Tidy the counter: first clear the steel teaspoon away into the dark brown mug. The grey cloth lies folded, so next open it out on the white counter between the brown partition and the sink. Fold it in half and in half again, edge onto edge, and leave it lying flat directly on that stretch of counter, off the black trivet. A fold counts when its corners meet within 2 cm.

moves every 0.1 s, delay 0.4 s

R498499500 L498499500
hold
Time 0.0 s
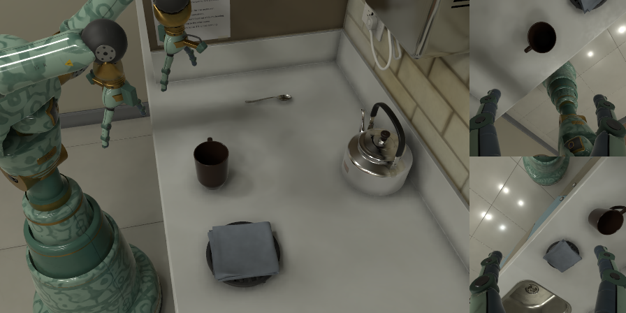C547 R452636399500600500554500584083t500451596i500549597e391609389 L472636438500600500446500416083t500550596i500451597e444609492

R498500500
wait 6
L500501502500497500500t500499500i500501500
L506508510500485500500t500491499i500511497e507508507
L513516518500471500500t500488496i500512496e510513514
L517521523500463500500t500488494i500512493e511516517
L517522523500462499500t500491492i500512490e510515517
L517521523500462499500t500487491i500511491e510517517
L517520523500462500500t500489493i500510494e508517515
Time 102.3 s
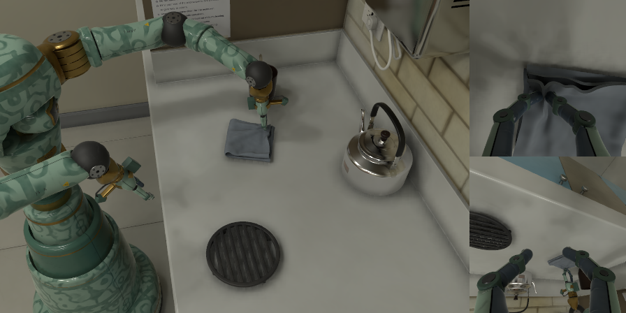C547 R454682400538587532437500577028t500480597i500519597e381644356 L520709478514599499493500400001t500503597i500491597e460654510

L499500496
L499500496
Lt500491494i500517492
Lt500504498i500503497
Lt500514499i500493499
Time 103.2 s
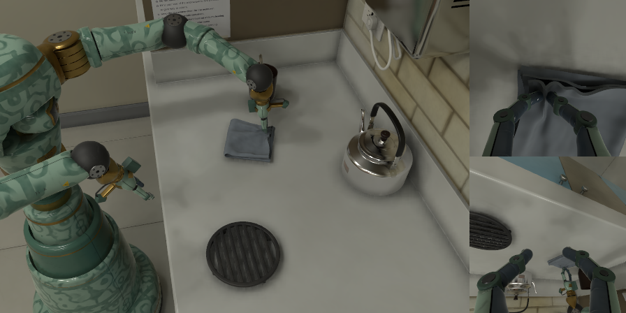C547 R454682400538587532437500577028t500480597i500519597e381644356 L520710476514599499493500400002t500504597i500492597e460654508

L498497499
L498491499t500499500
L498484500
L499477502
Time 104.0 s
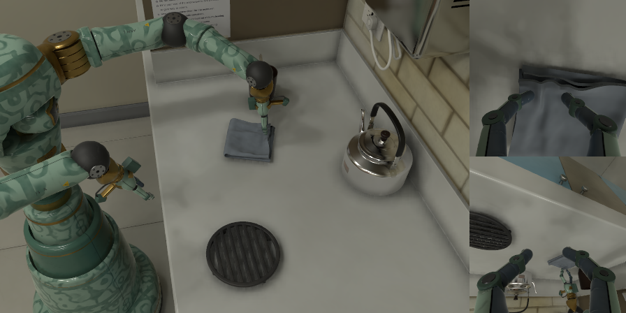C547 R454682400538587532437500577028t500480597i500519597e381644356 L520705476514599499493500400025t500518596i500483597e460652509

hold
hold
hold
L501512502500503502500t500495500i500506500
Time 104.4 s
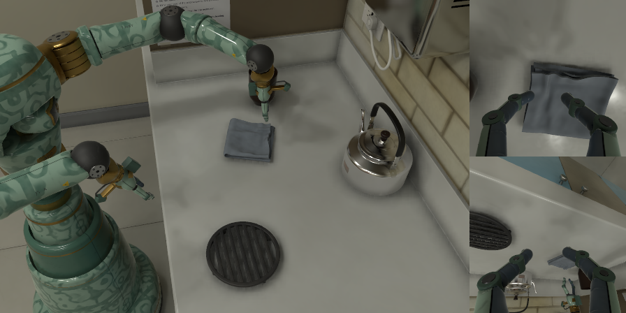C547 R454682400539587532437500577028t500480597i500519597e381644356 L520695478514599499493500400024t500518596i500483597e459649510

L504525504500505504500
L504529505501505505500t500495500
L503526504501505504500t500496499i500506498
L501519502500503502500t500492497i500513495
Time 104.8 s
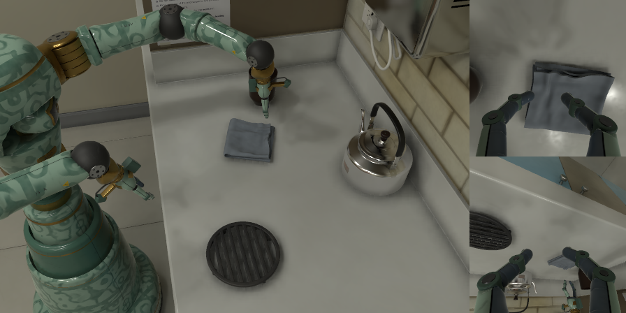C547 R454682400538587532437500577028t500480597i500519597e381644356 L520695478514599499493500400024t500518596i500483597e459649510

L499513500t500499500i500500499
L498510500t500502501i500497501
L498509500t500504502
hold
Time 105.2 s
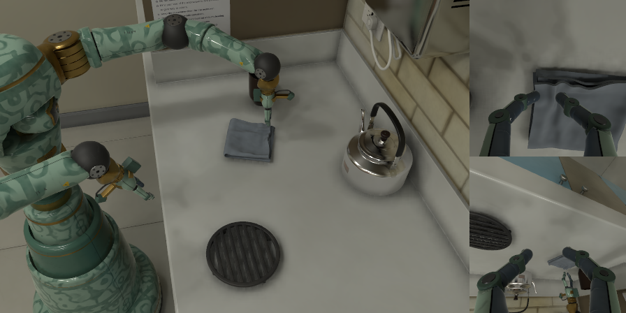C547 R454682400538587532437500577028t500480597i500519597e381644356 L523707480507600499485500401011t500512596i500490596e462655505

L498501500
Li500497501
hold
Lt500502501i500496502
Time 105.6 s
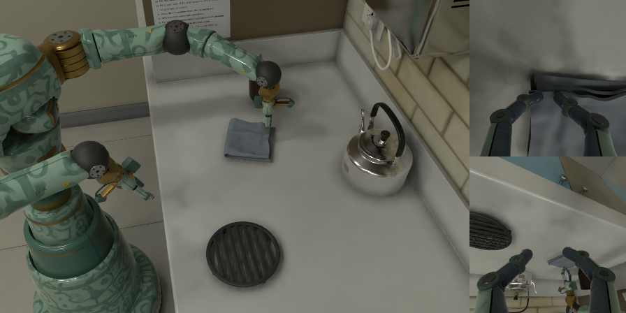C547 R454682400539587532437500577028t500480597i500519597e381644356 L523711480507600499485500401009t500511596i500491596e462657504

L498498500
L498490500i500495502
L498481500500501500500t500503501
L498476502500505500500t500501500i500497501
L497476504501512501500t500505500i500496500
L497476506502521501500t500516499i500485499
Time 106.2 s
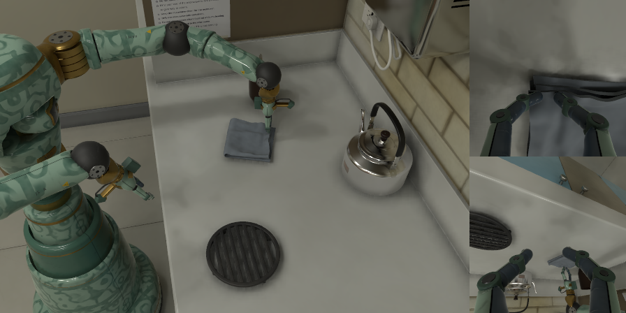C547 R454682400539587532437500577028t500480597i500519597e381644356 L523711480507600499485500401010t500511596i500490596e462657504

L498477509502530501500t500517500i500484499
L498480511502534502500
L497483512502534502500
L497487512501534502500
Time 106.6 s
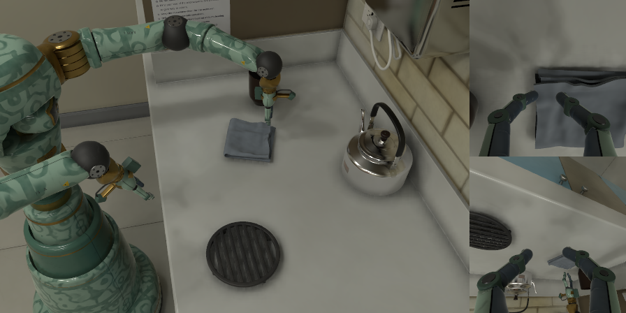C547 R454682400538587532437500577028t500480597i500519597e381644356 L523702481506600499473500404019t500515597i500485598e461653506

L497490512501535502500
L497493512501535502500
L498494512501532501500
L498496508501521501500
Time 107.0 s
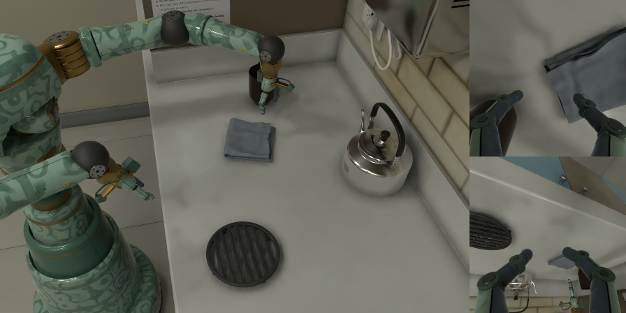C547 R454682400538587532437500577028t500480597i500519597e381644356 L522694486503600499431501427049t500530597i500471597e461651507

hold
hold
hold
hold
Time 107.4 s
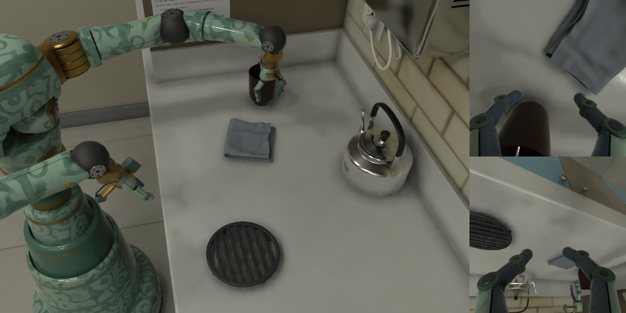C547 R454682400538587532437500577028t500480597i500519597e381644356 L522692490500600500407500463050t500530597i500470597e460650507

Lt500507500i500493500
Lt500522497i500478498
Lt500534490i500465489
Lt500533484i500464483
Lt500523484i500475484
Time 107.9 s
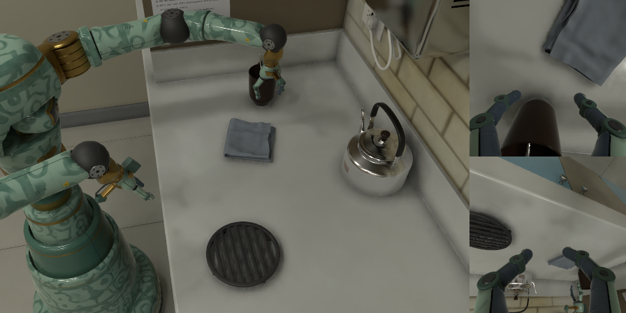C547 R454682400538587532437500577028t500480597i500519597e381644356 L522692491500600500405500470052t500532597i500469597e461650507

hold
hold
hold
L496501514t500497503i500505505
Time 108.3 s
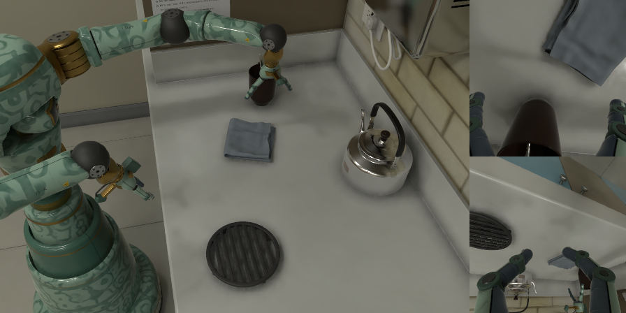C547 R454682400538587532437500577028t500480597i500519597e381644356 L522692491500600500405500470083t500566586i500435587e461650507

L495504528t500489509i500512509
L494505535t500489509i500511509
L494505533500500499500t500491507i500509506
L494504529t500495504i500504502
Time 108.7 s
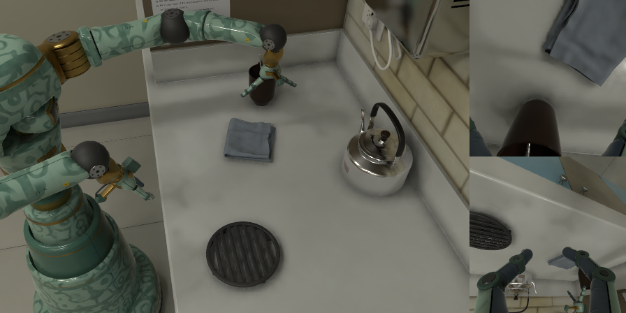C547 R454682400538587532437500577028t500480597i500519597e381644356 L522692493500600500405500470083t500573580i500428581e460650508

L494502525t500506495i500504502
L494501522t500498501i500501501
L494500519
L495500511
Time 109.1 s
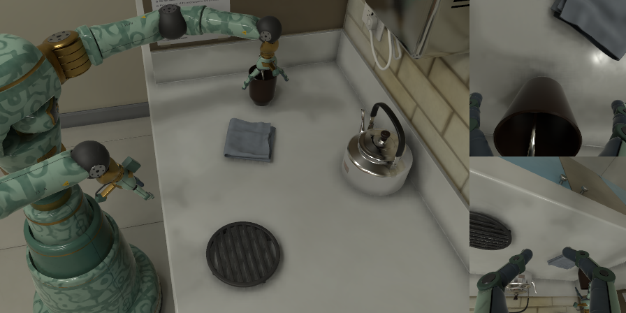C547 R454682400539587532437500577028t500480597i500519597e381644356 L520694506500600500405500470083t500562589i500439589e458652515

L497499503
hold
Lt500496503i500505503
hold
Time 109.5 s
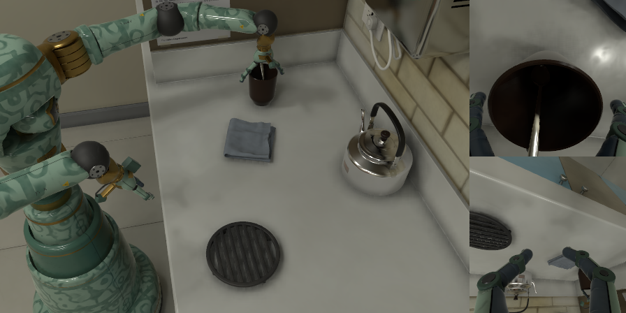C547 R454682400538587532437500577028t500480597i500519597e381644356 L519695515500600500405500470083t500561589i500440590e455653520

Lt500496503i500505503
Lt500495503i500505503
Li500505503
Lt500496503i500505503
